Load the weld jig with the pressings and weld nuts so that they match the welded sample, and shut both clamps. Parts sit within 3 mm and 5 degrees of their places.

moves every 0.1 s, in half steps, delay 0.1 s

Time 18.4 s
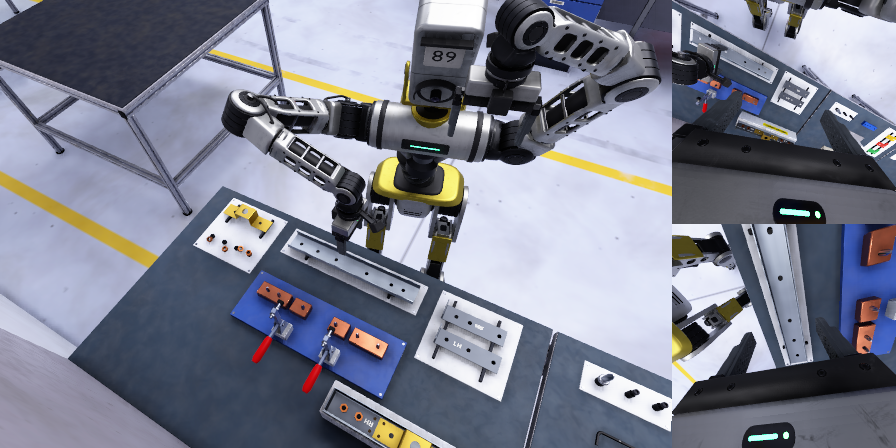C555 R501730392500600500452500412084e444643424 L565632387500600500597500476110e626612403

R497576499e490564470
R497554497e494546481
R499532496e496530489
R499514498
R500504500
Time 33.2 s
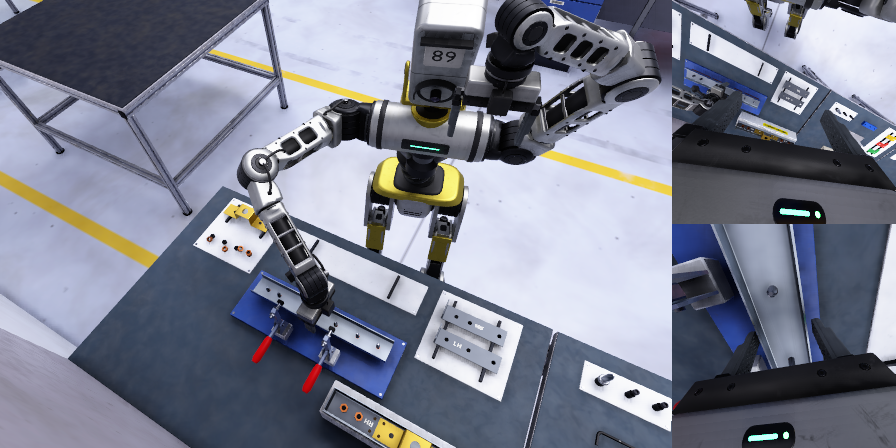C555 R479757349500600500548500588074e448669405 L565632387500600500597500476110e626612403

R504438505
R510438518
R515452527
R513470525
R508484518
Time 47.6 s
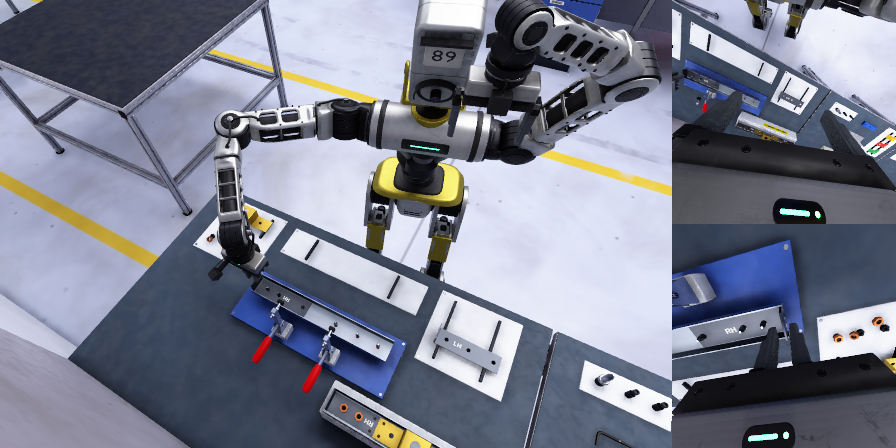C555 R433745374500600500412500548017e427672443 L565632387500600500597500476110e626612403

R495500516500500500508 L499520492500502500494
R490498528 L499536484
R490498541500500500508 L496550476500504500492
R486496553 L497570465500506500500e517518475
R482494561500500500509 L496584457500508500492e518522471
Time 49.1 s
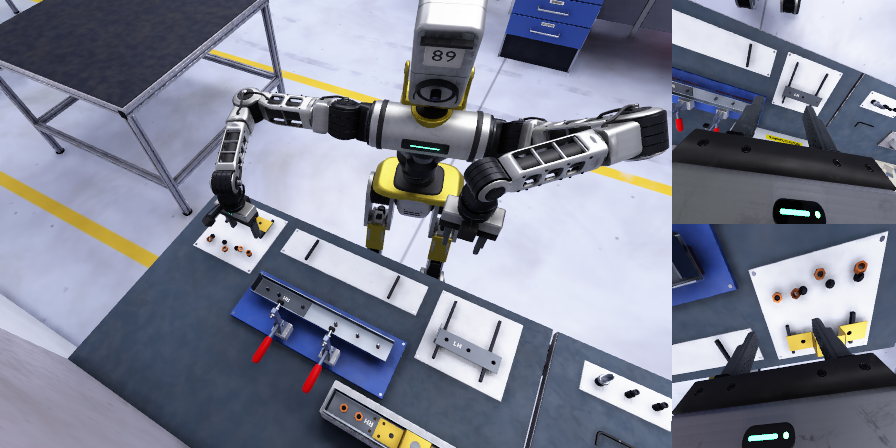C555 R422742414500600500412500548074e430685485 L561689359500600500592500461056e629628380

R483500563 L491592454498508501500e481538462
R482504561500500500503 L489592455500506500492e477538463
R483512556 L489594455500506500500e475540464
R485522556 L490594457501506502495e475544464
R488530548e527514531 L493596460499506503500e477546468
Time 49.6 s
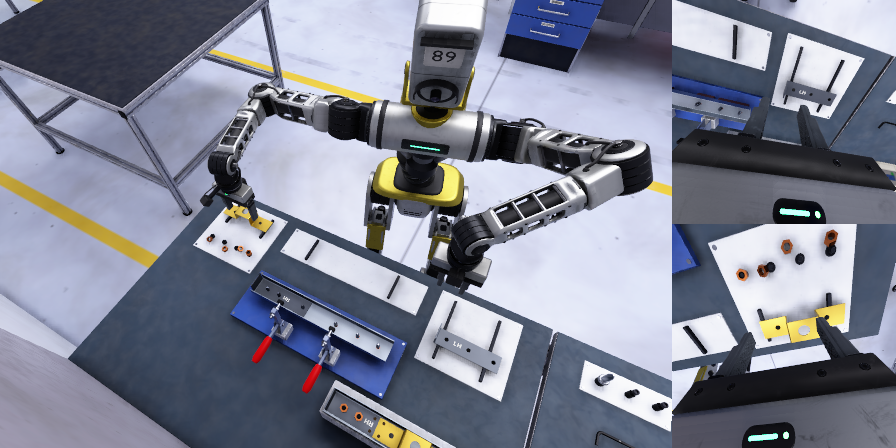C555 R417743430500600500412500548085e438691499 L558714347501600501589500455040e624639370

R490532541e523514526 L495598466498504501500e479552469
R494524527 L496598474e485566467
R497514516 L496596480500502500500e486566471
R500506506 L498584486
L498566492
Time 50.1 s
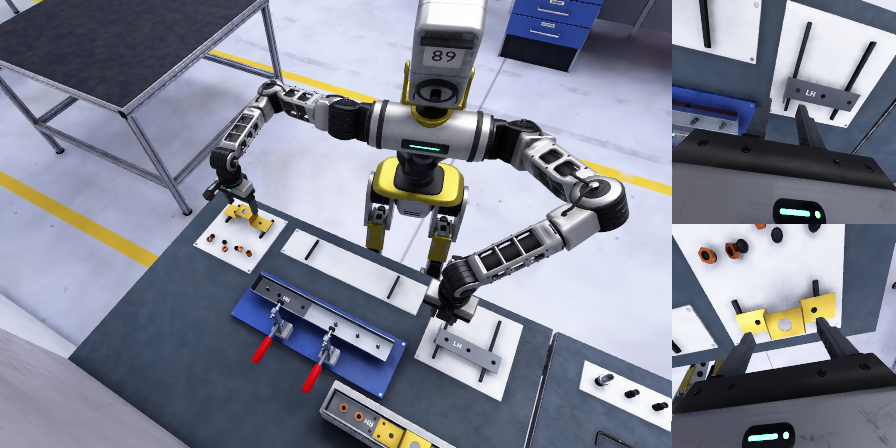C555 R415749439500600500412500548085e444693505 L557740339500600501588500452035e618654361

R500500500 L499542496
L503526495e503520495
Le505516496
L500504500
L500500500
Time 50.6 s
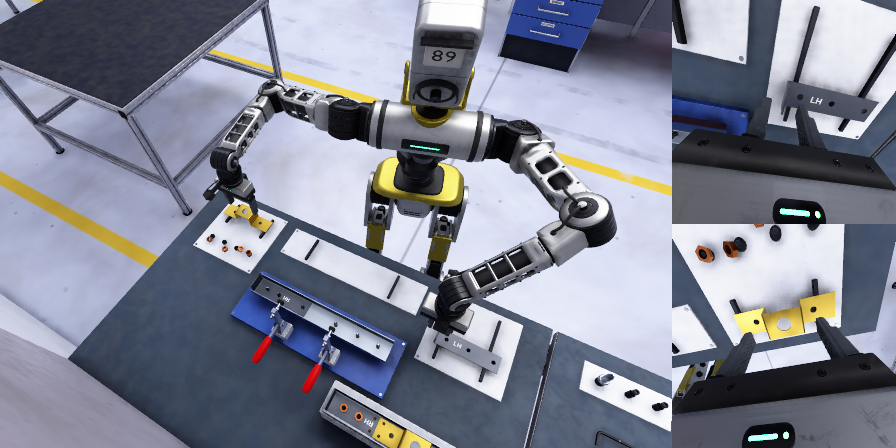C555 R415749440500600500412500548085e444693506 L557751337500600501588500452035e617662358

hold
hold
R500504500 L500502500
R500508500500500500497 L500508500500500500496
R500516500 L500516500
R500522500 L502524499498500501494
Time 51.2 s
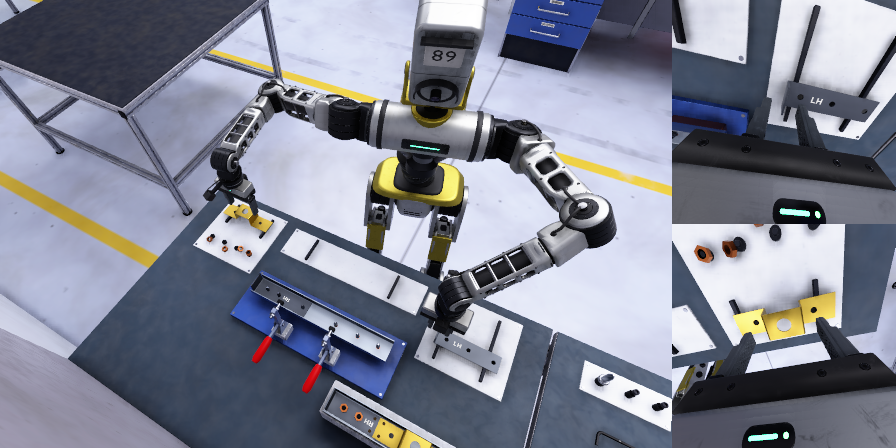C555 R415750440500600500412500548085e444693505 L557752337500600500588500452033e617662358

R500528500 L504530499
R502532499501500502496e499504498 L504532499
R500530500e499506496 L504530499e501526496
R500526500e499504496 L504526499500500500497
R500518500e499504496 L502518499
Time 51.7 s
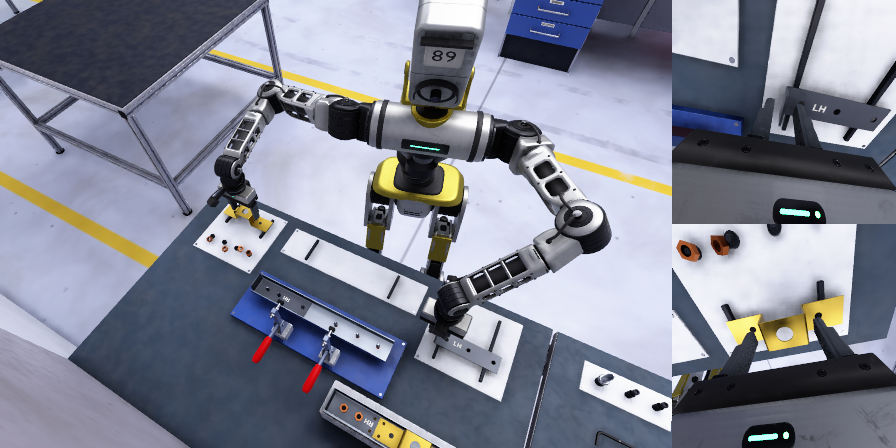C555 R415758439500600500412499548078e444694505 L558759337500600500587500452027e616667357

R499512498e496500495 L500510500
Re497498497 L500506500
L500502500
hold
R500500500500500500460 L500498500500500500476
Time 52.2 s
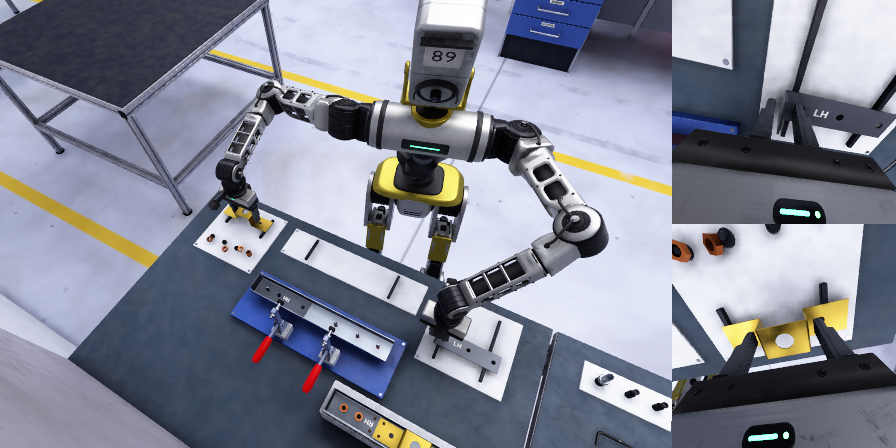C555 R415761439500600500412499548078e443694504 L558762337500600500588500452024e616669357

R500500500500500500460
R500500500500500500460 L500500500
R500500500500500500490
R500500500500500500490
R500500500500500500490
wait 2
L500494500
L498484501
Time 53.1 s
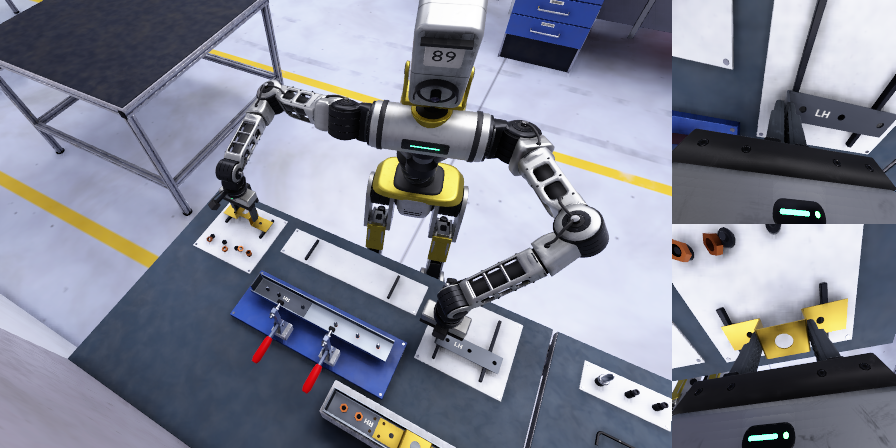C555 R415761439500600500412499548059e443694504 L558762337500600500587500452003e616669357

L497472499500492500500
L497464499499482498500
L497462499499472498500
L495464497499464498500
L492468496500462500500
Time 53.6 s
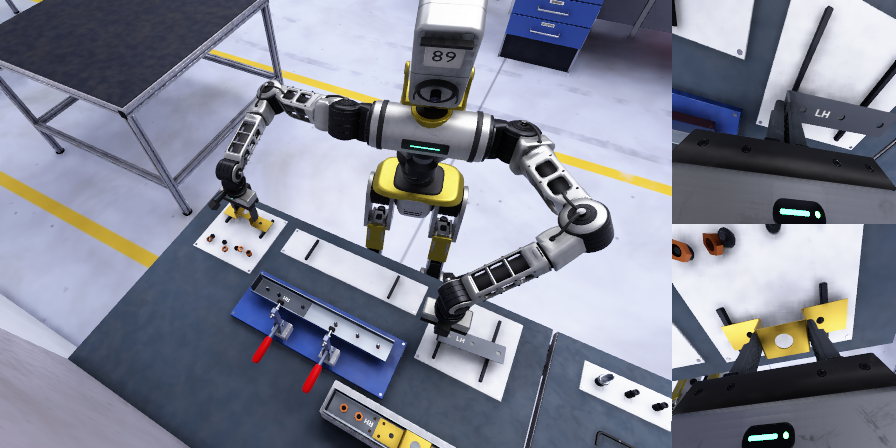C555 R415761439500600500412499548059e443694505 L557754337500600500594500466003e617665358

L490468495500462500500
L488470496499460498500
L484472497499460498500e484478503
L484476495499462498500e482478504
L484480495500462500500
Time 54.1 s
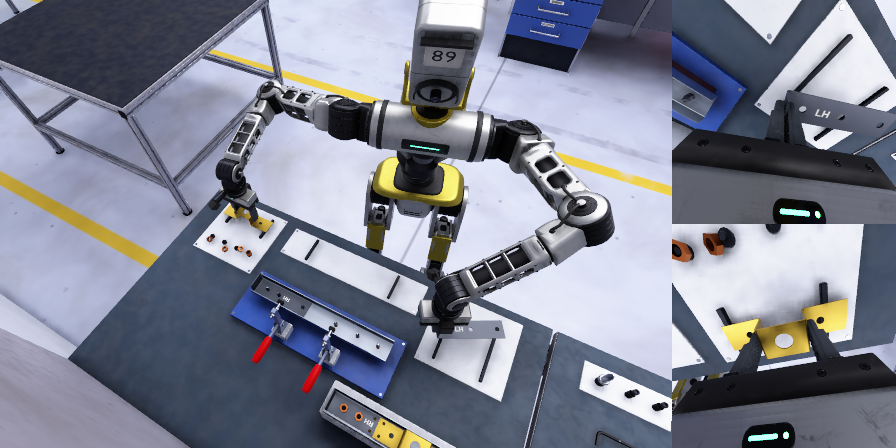C555 R415761439500600500412499548059e443694505 L554747336500600500600500502003e615661359

L484486495500462500500
L482490495499462498500
L481494494499462498500
L481496494500462500500
L480498492500462500500
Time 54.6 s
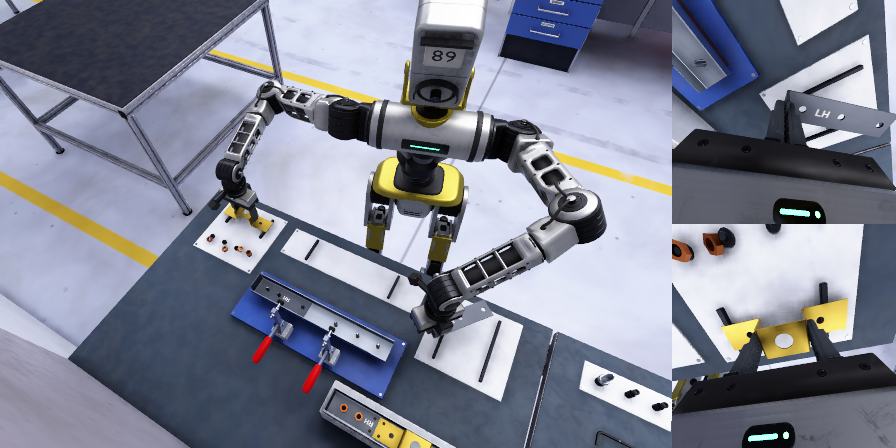C555 R415761439500600500412499548059e443693504 L549744334500600500593500538003e610658359

L480498492500460500500
L480500492500460500500
L480500492499462498500
L480498492499462498500e472494503
L481498494500462500500e473494502
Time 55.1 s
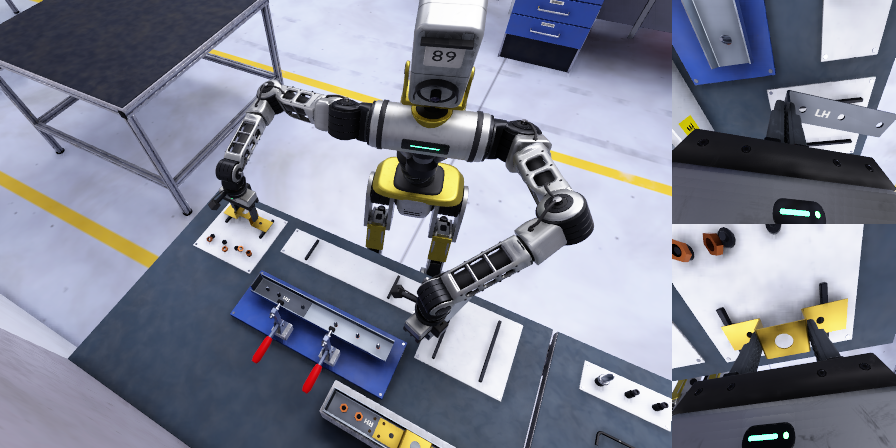C555 R415761439500600500412499548059e443693504 L544744332500600500573500568003e604659359

L481498494500462500500
L481500494500460500500
L484498495500460500500
L484498497500462500500
L484498495502462499500e485512499
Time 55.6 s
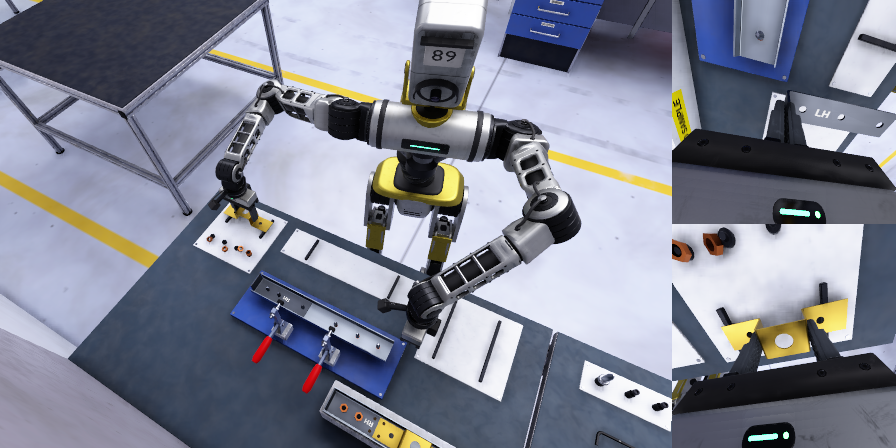C555 R415761439500600500412499548059e443693504 L539744330500600500543500590003e598658359

L481500494502462499500e487518498
L481500494500462500500
L483500493500462500500
L481498494500460500500
L481500494500460500500
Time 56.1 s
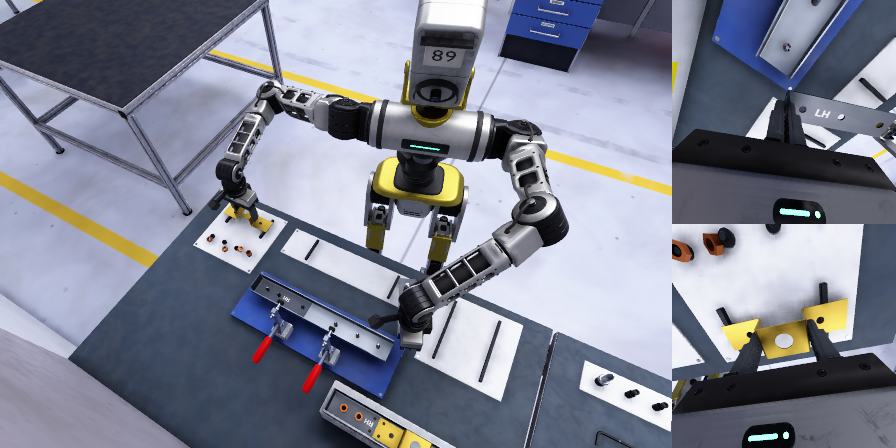C555 R415761439500600500412499548059e443693504 L534744328500600500508500600003e594661359

L482500495500462500500
L484500495502462499500
L483498493502462499500
L483498493500462500500
L482498495500462500500e488514502
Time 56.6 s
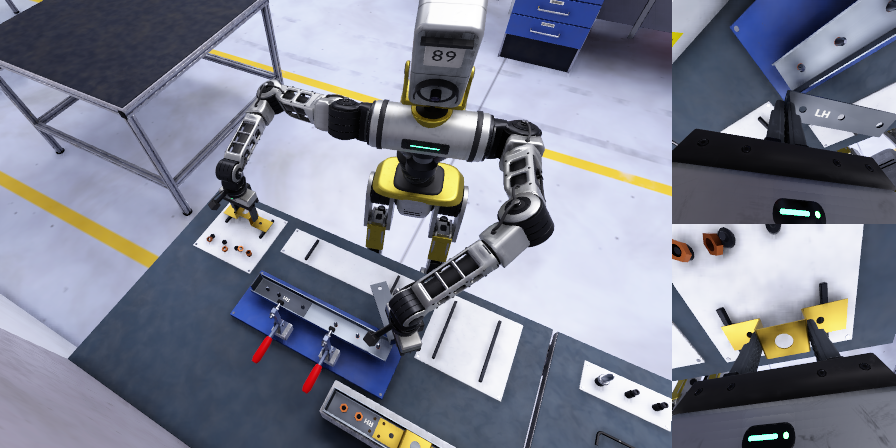C555 R415761439500600500412499548059e443693504 L529744327500600500472500596003e588663360

L482498495500460500500
L484498495500460500500
L486498496501462502500
L489500497501462502500
L491502497500462500500
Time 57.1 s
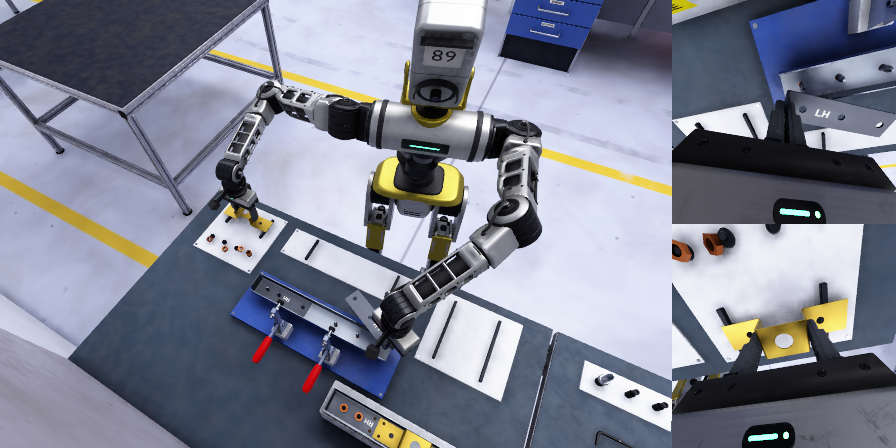C555 R415761439500600500412499548059e443693504 L525744325500600500439500579003e583665361

L491506499502462499500
L493508498501462502500
L495510497501466502500e499518496
L497512499500474500500
L497514499500482500500
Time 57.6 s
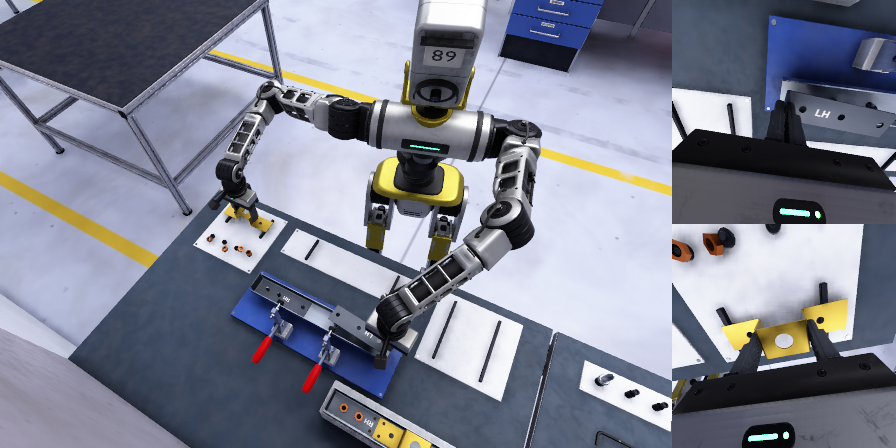C555 R415761439500600500412499548059e443693504 L523746325500600500416500554003e581668361

L497512499501488502500
L498506501
hold
hold
hold
hold
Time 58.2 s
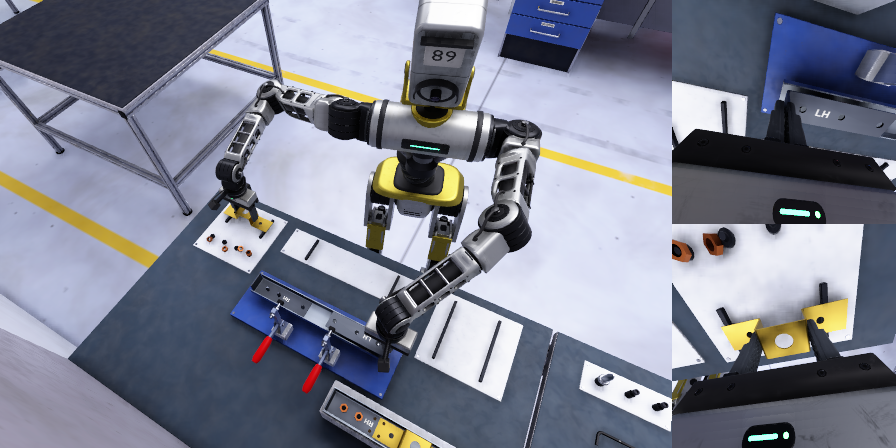C555 R415761439500600500412499548059e443693504 L523748325500600500412500548003e580670361

L502500499
L502502499
L502506499
L502508499
L500510500
L500510500
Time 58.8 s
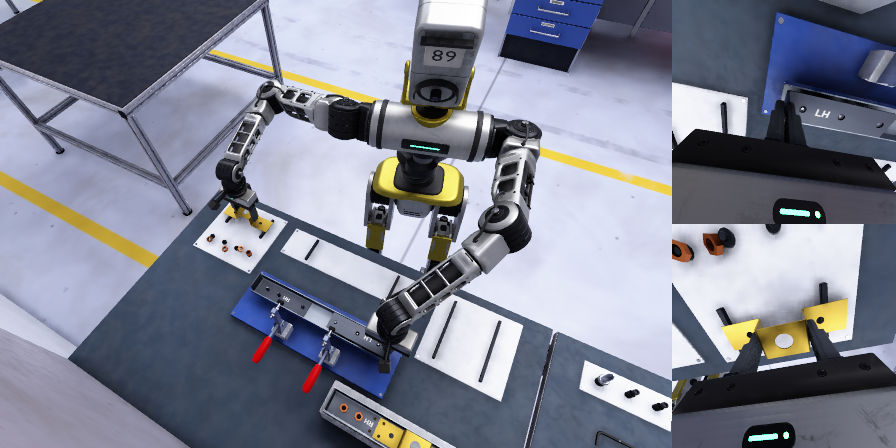C555 R415761439500600500412499548059e443693504 L523750324500600500412500548003e580671361

L501510502
L501510502
L500510500
L500508500
L500506500
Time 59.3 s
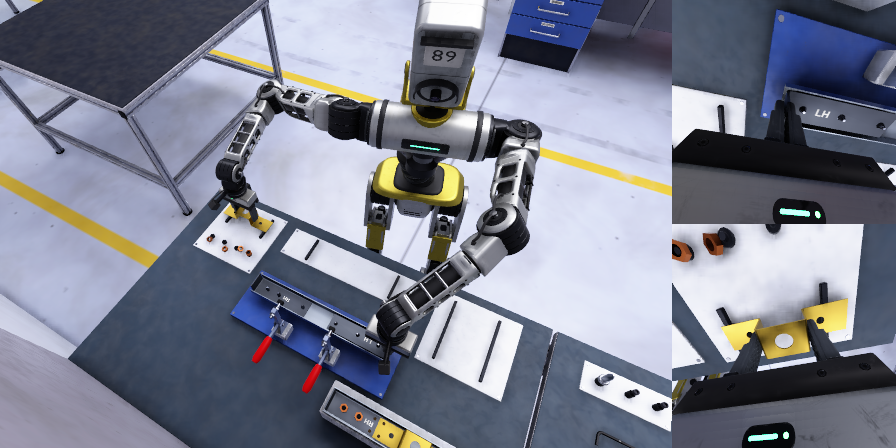C555 R415761439500600500412499548059e443693504 L523753324500600500412500548003e580672361

L500506500
L500504500
L500504500
hold
L500502500
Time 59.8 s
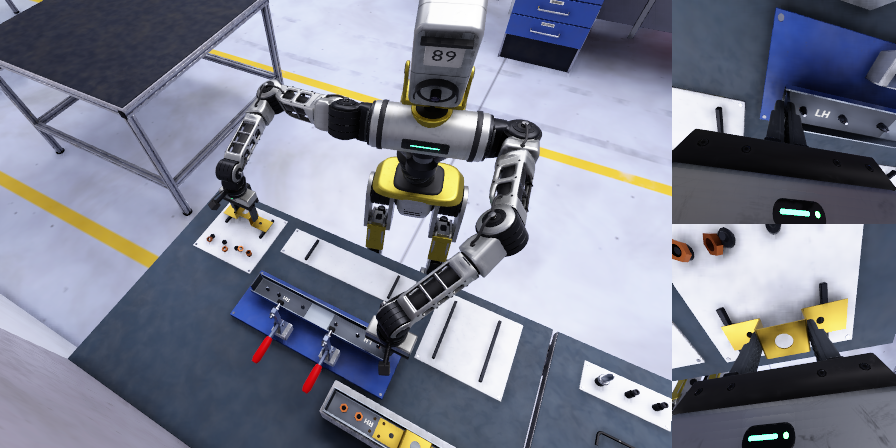C555 R415761439500600500412499548059e443693504 L523755325500600500412500548003e580673361

hold
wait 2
L500500500
L500504500500498500515
L500504500500498500510
hold
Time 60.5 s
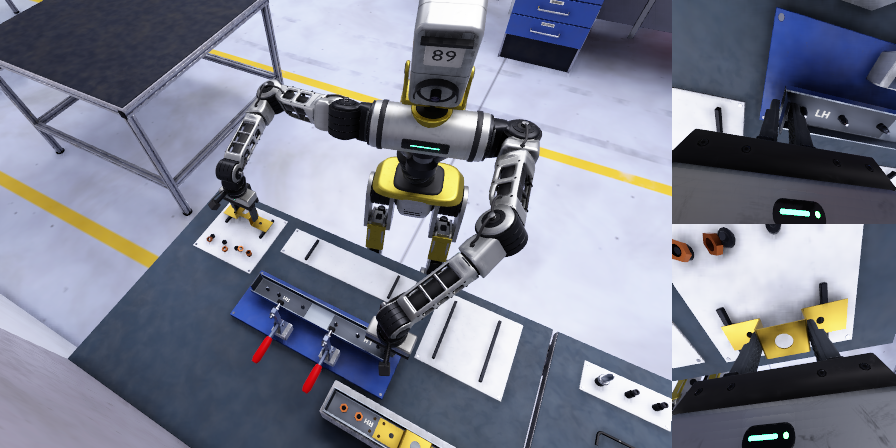C555 R415761439500600500412499548059e443693504 L523755325500600500412500547018e580674361

L500500500
L500498500
L500490500
L500478500
L500456500
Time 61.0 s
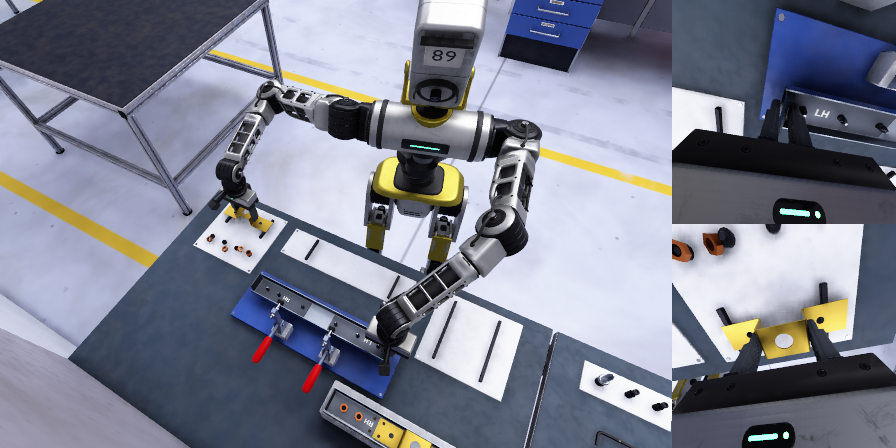C555 R415761439500600500412499548059e443693504 L523754324500600500412500547013e580674361

L504438501500500500506
L529438505
L560448510500502500507
L582462511
L591472514502500499506
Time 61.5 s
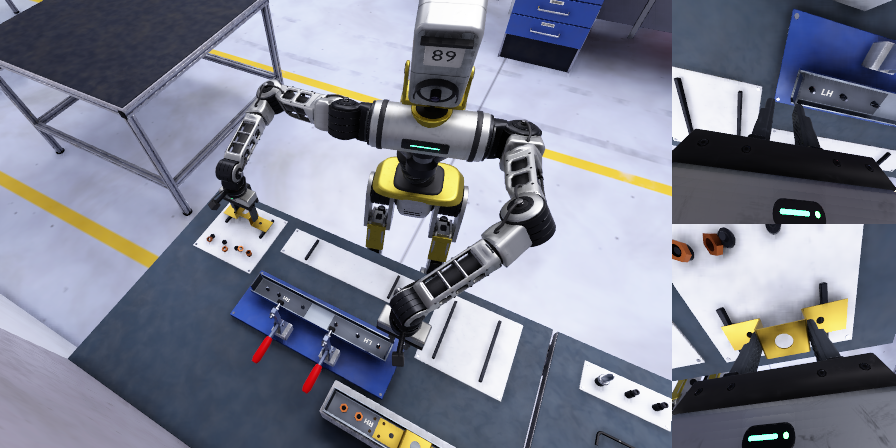C555 R415761439500600500412499548059e443693504 L532740326500600499412500548026e589662360

L595480515
L597482512500500500507
L597482514
L595480515501500497507e599494514
L595480515e599502518
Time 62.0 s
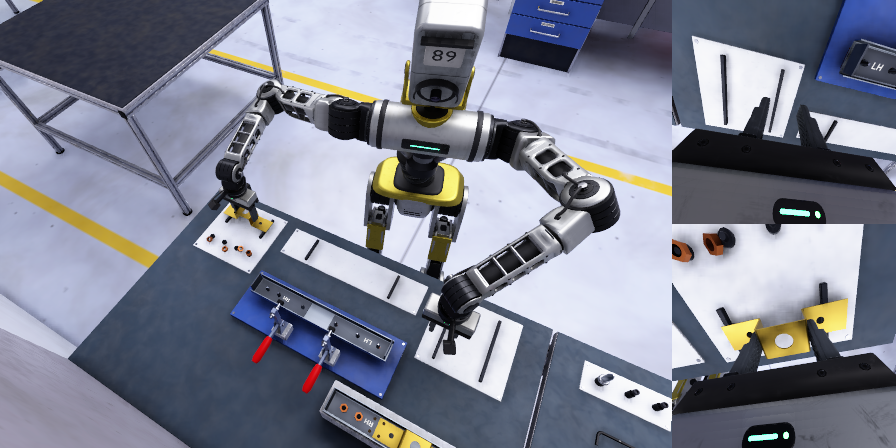C555 R415761439500600500412499548059e443693504 L557734330499600499412500548046e614652361

L595480515502500499507e595500526
L595480515e597510531
L595482513500500500505e594514536
L588484513
L573484512e564512536
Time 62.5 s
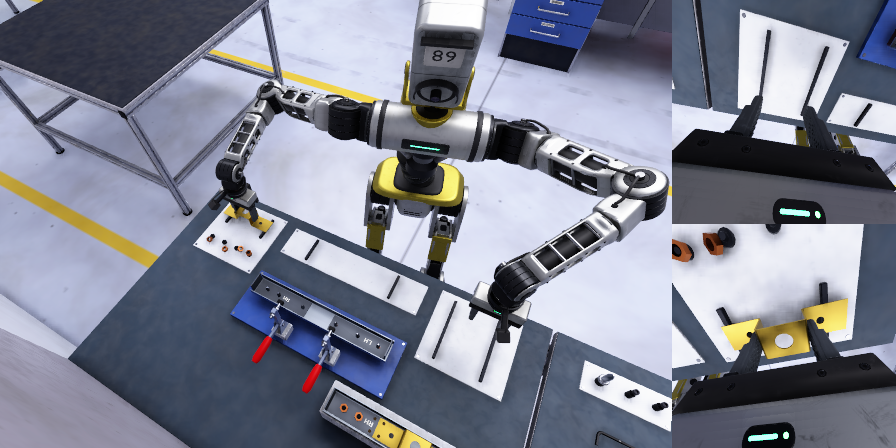C555 R415761439500600500412499548059e443693504 L583729333499600499412500548058e640654368

L551490508e544514525
L533496504
L515498501
L504500501501500497503
hold
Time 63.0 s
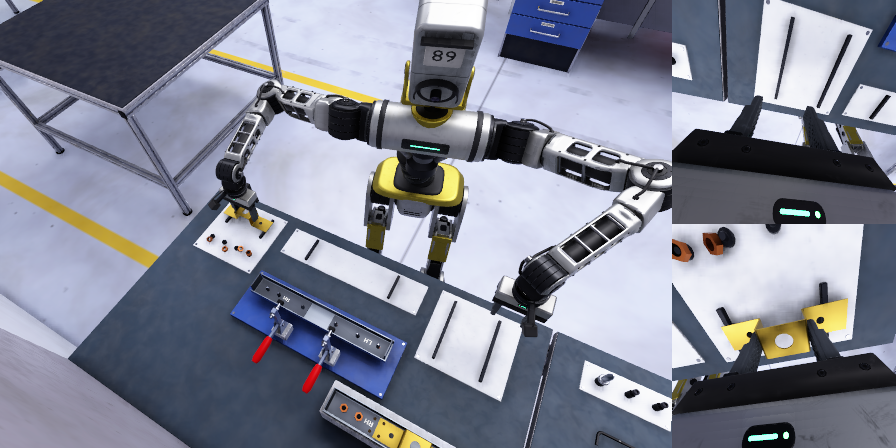C555 R415761439500600500412499548059e443693504 L593727335500600500412500548058e651656375

hold
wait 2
R499490498
R501476497
R505450496e503502503
R508430493e499500498
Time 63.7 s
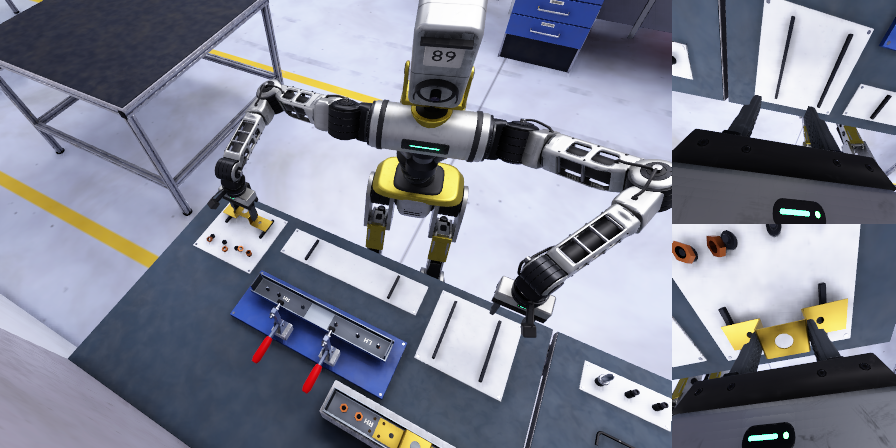C555 R415758439499600500412499548059e443693505 L593727335501600500412500548061e651656374

R520424477e490496489
R535432459e479492475
R551456439e469488462
R560482428e460480450
R565494422e457476440
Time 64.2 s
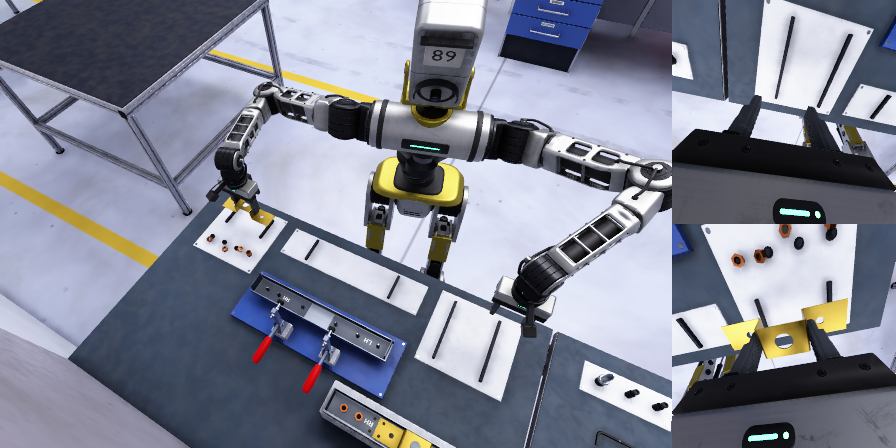C555 R422742431499600500412499548059e440692500 L593727335501600500412500548061e651656374

R567496421
R565496422
R565498422
R565496424
R568494425
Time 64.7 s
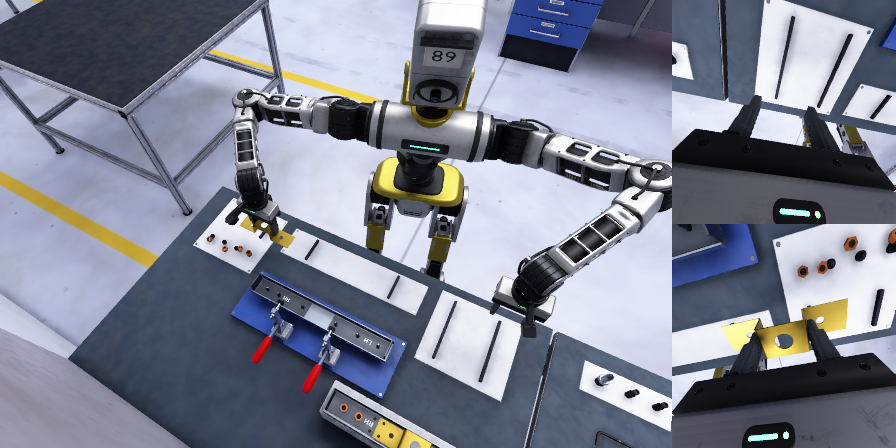C555 R439741410499600501412499548059e429683481 L593727335501600500412501548061e651656374

R566494426
R564494424499502498500e493458397
R561496423e503458394
R560498421e511466393
R561500423e519474397
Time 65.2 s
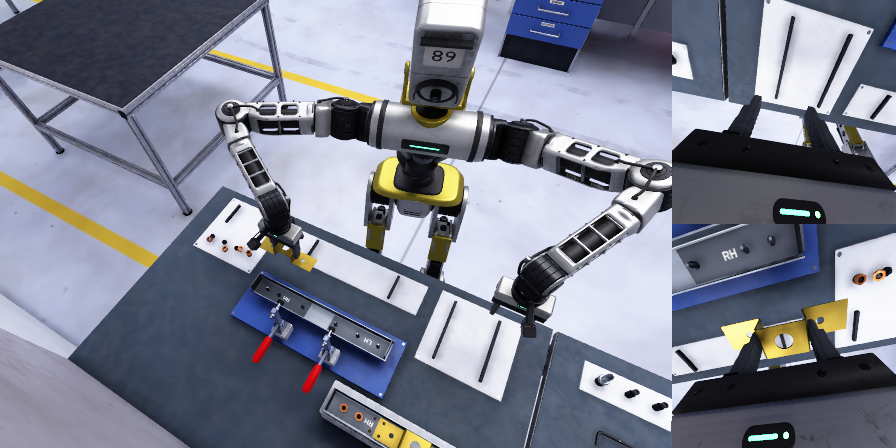C555 R457740389500600501413500549059e425672453 L593727335501600500412501548061e651656374

R564498424e528474400
R564496426
R564496424
R553504419
R537516414
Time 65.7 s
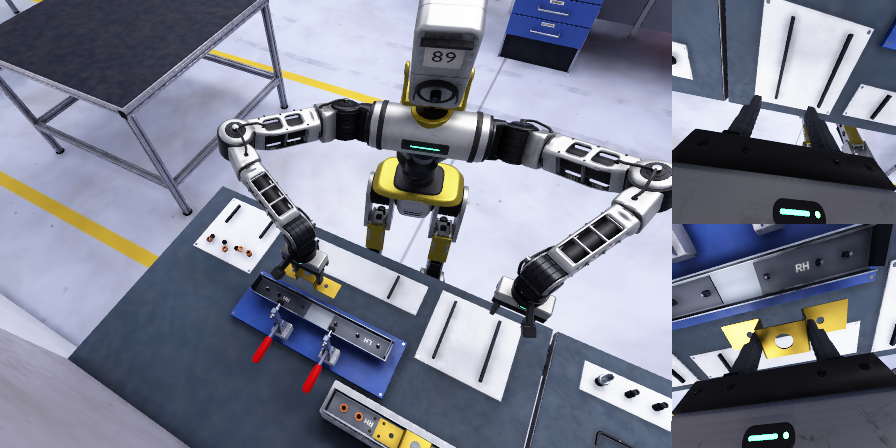C555 R474739369500600501413499549059e433666425 L593727335501600500412500548061e651656374

R516528419
R498532431
R491526454
R491516473
R494506489
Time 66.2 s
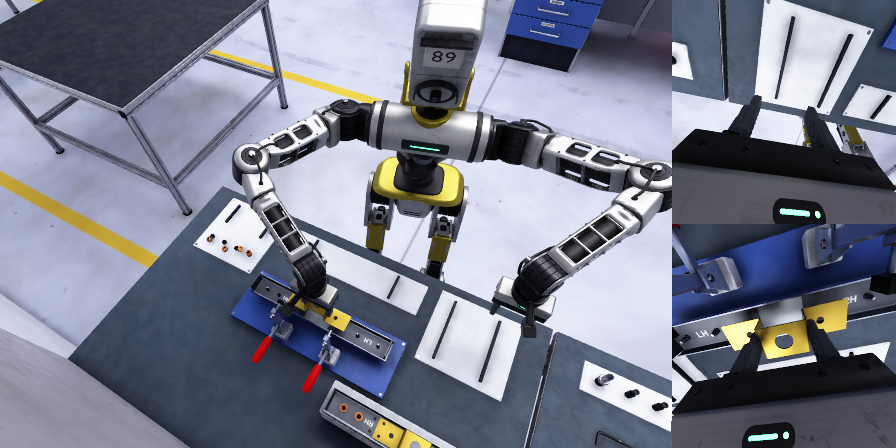C555 R478746350500600501413500549059e443670409 L593727335501600500412500548061e651656374

hold
hold
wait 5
R500500500
R500502500
R501504502500498500500
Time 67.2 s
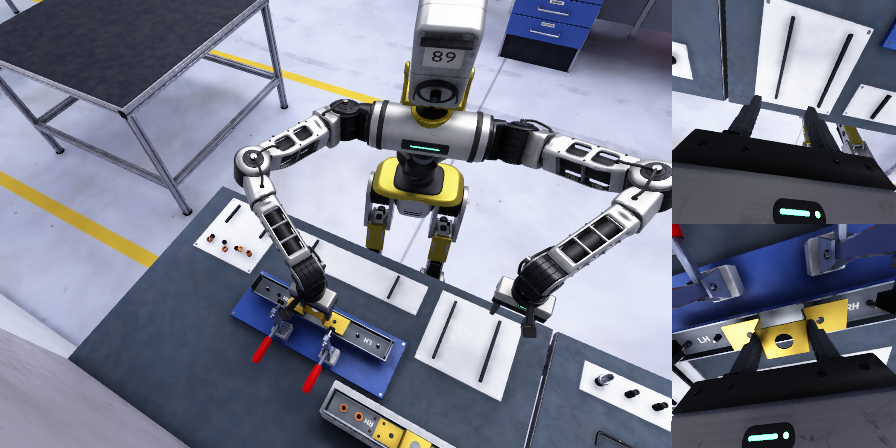C555 R478747349500600500413500549059e444671409 L593727335500600500412500548061e651656374

R501506502
R501508502
R501510502
R500510500
R500510500
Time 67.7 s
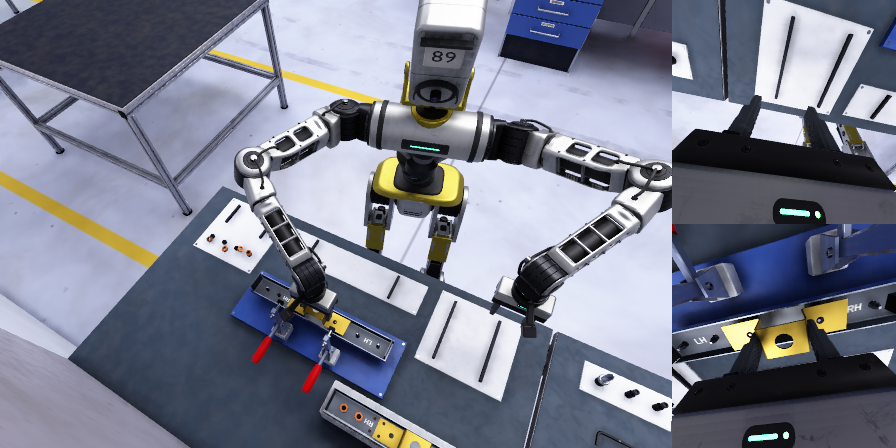C555 R478749349500600501412500548059e444672409 L593727335500600500412500548061e651656374

R500510500
R500510500
R500508500
R500508500
R500506500
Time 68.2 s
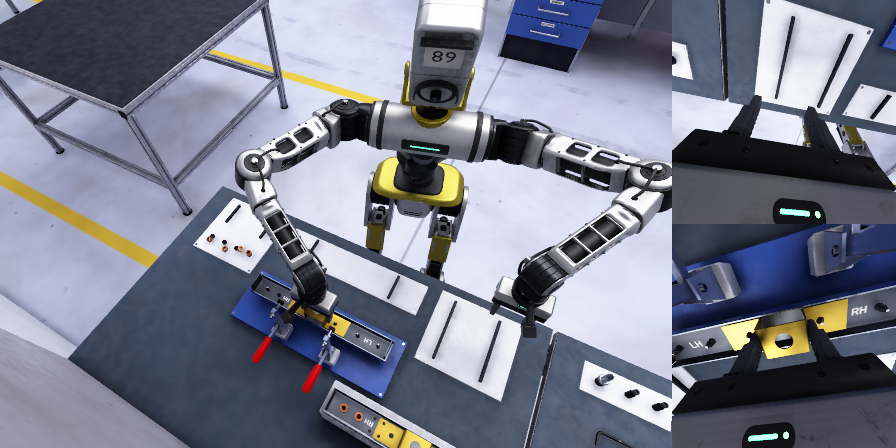C555 R478752349500600500412500548059e444673408 L593727335500600500412500548061e651656374

R500504500
hold
R500502500
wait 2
R500504500499500498515
R500504500499500498508
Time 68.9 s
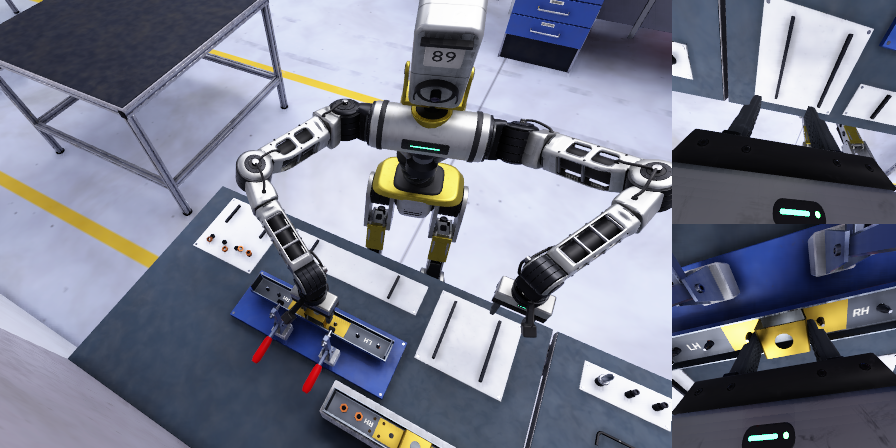C555 R478753349500600500412499548059e444674408 L593727335500600500412500548061e651656374

hold
hold
R500494500
R501484502
R501468502
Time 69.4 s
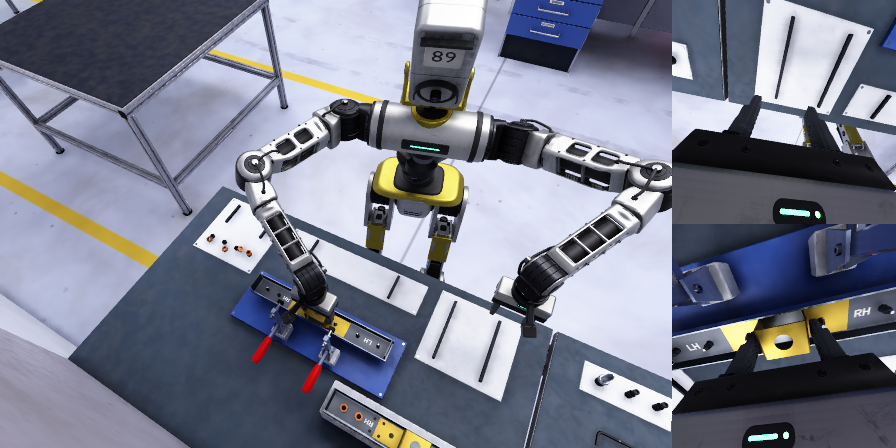C555 R478753349500600500412500548067e444674408 L593727335500600500412500548061e651656374

R504448505e498466507
R505442509e497464509
R504458511e495478510
R503480509 L500500500
R501492504
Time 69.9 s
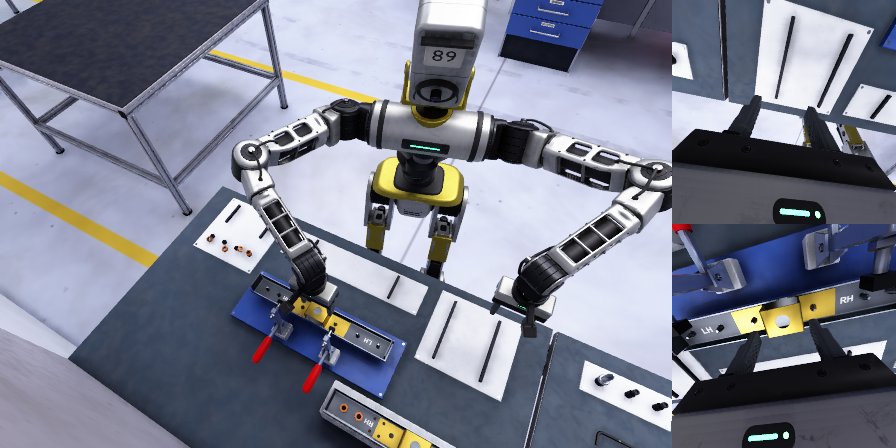C555 R479742351500600500412500548067e443667411 L593727335500600500412500548061e651656374

hold
hold
R495500510500500500497
R489498525
R479496545500502500494
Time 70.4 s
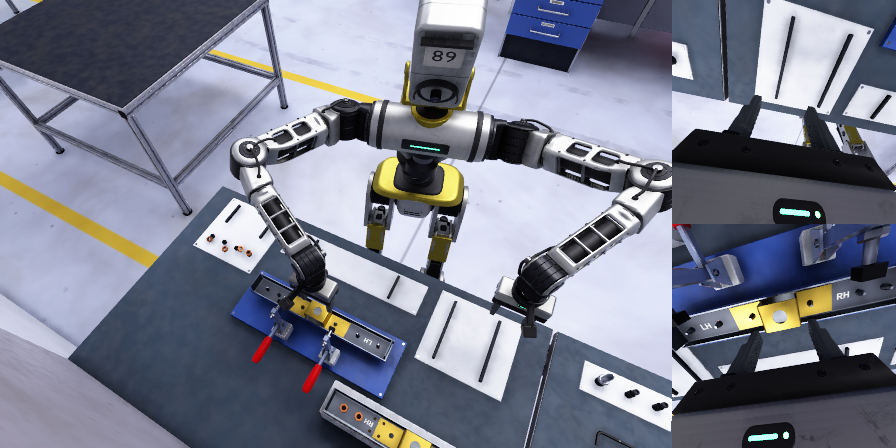C555 R478741353500600500412500548064e442667412 L593727335500600500412500548061e651656374

R468494563501504502485
R454496576501504502500
R438500581500504500494
R429504578
R424506569500500500495
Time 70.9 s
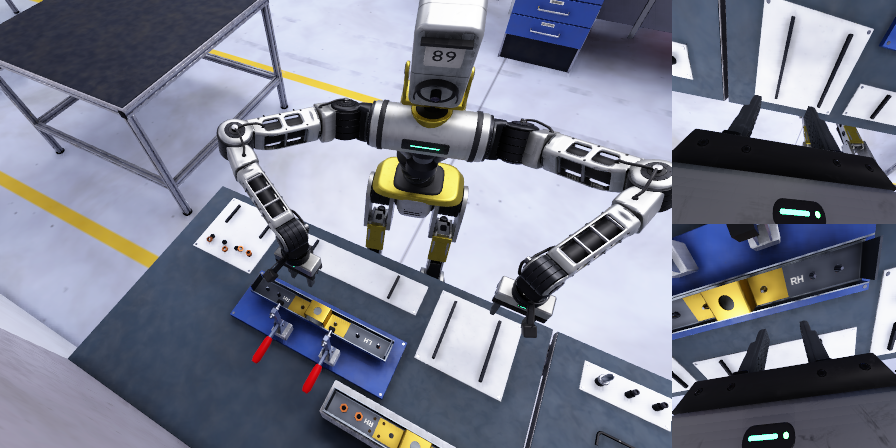C555 R466740371500600500414500551043e432667429 L593727335500600500412500548061e651656374

R421510562
R419514560503500501495
R419516560
R418514558500500500495
R418512558
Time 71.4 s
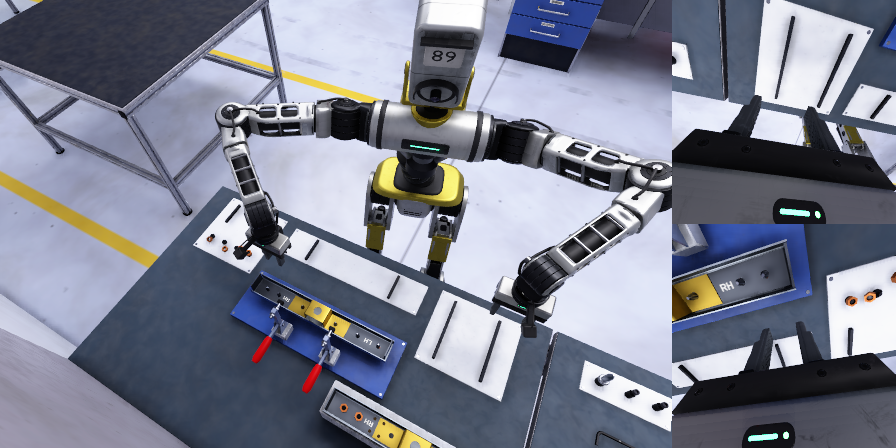C555 R445743388500600500414500550028e425674453 L593727335500600500412500548061e651656374

R416512559500500500496
R420518558
R425528554
R443546538
R465558522
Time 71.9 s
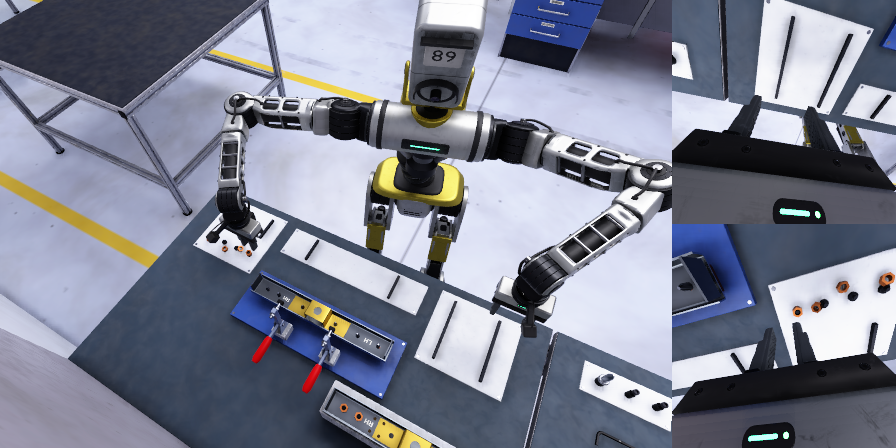C555 R424748403500600500414500550025e426680473 L593727335500600500412500548061e651656374

R483550512
R491532505
R496514501
hold
R500500500
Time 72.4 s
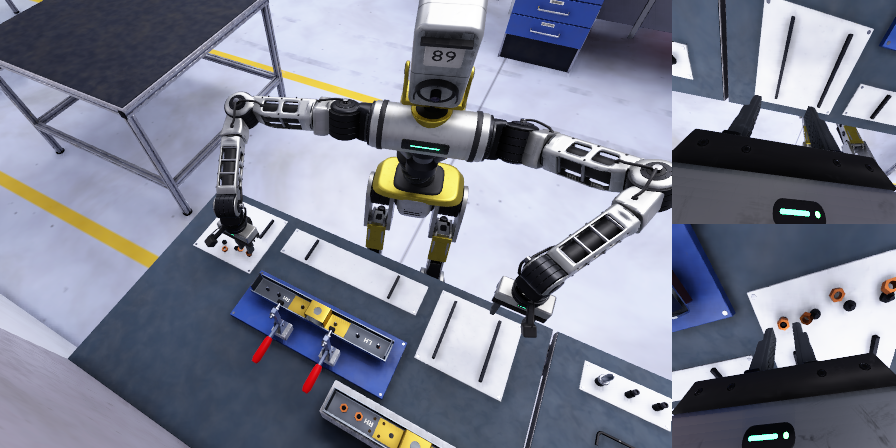C555 R420758405500600500414500550025e427681474 L593727335500600500412500548061e651656374

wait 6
R499504498
R499508498
R499514498
R500518500
R500520500
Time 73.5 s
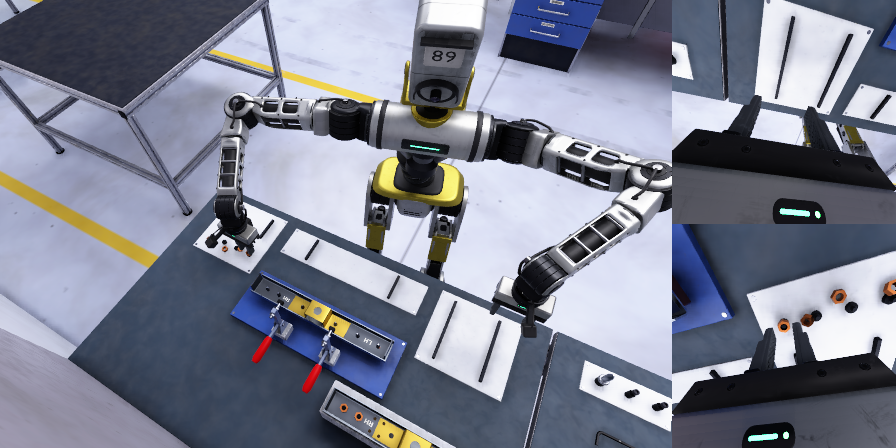C555 R420760405500600500414500550025e426681473 L593727335500600500412500548061e651656374

R500520500
R500516500
R501512502
hold
hold
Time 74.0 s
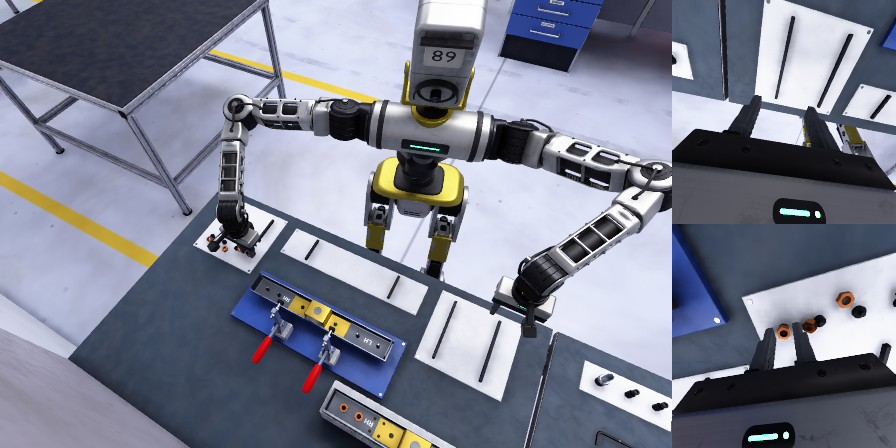C555 R420764405500600500414500550025e426681471 L593727335500600500412500548061e651656374

hold
R499500498500500500475
hold
R500500500
hold
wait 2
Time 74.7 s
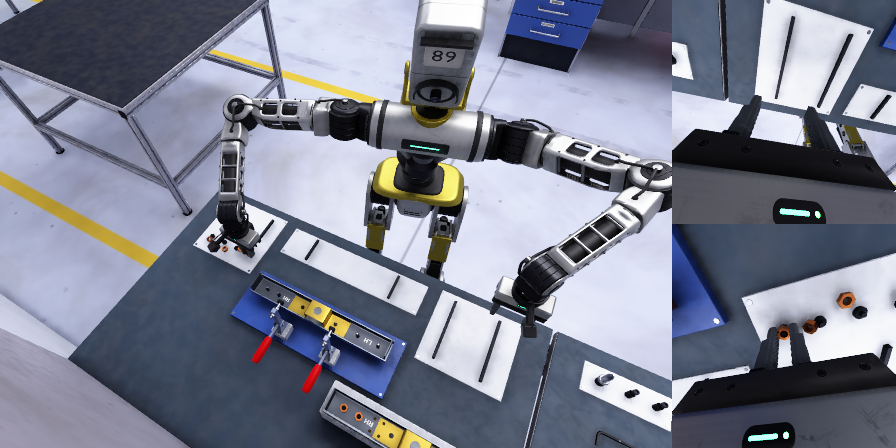C555 R420764405500600500414500550016e426680471 L593727335500600500412500548061e651656374

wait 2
R500490500
R500478500
R499460498
R505444496
R517436482
